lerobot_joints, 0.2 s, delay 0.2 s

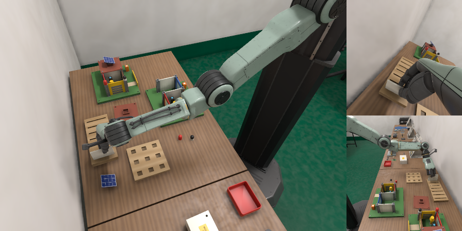R joints 26 50 36 -38 -79 103, 683 -440 884, 19 -11 -98, -50 -87 0, 0, tips 20 46 148, 31 64 150, 8 65 149, -13 49 76. Torso joints 680. Base. Camera 914 96 1675, -52 -41 -75, -63 78 1
{"j1.pos": 26.4, "j2.pos": 50.0, "j3.pos": 36.4, "j4.pos": -38.3, "j5.pos": -79.3, "j6.pos": 102.9, "grip.pos": 0, "thumb_x.pos": 19.7, "thumb_y.pos": 45.8, "thumb_z.pos": 147.7, "index_x.pos": 30.8, "index_y.pos": 64.4, "index_z.pos": 149.6, "middle_x.pos": 8.3, "middle_y.pos": 64.9, "middle_z.pos": 149.2, "ring_x.pos": -13.5, "ring_y.pos": 48.5, "ring_z.pos": 76.4, "t1.pos": 679.9, "forward.pos": 0.0, "left.pos": 0.0, "turn_left.pos": 0.0}

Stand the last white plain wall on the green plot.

{"j1.pos": 27.2, "j2.pos": 45.6, "j3.pos": 51.7, "j4.pos": -37.4, "j5.pos": -87.4, "j6.pos": 95.5, "grip.pos": 0, "thumb_x.pos": 20.8, "thumb_y.pos": 58.9, "thumb_z.pos": 143.0, "index_x.pos": 29.4, "index_y.pos": 58.1, "index_z.pos": 147.5, "middle_x.pos": 8.0, "middle_y.pos": 59.5, "middle_z.pos": 146.4, "ring_x.pos": -13.5, "ring_y.pos": 49.6, "ring_z.pos": 71.3, "t1.pos": 679.9, "forward.pos": 0.0, "left.pos": 0.1, "turn_left.pos": 0.0}
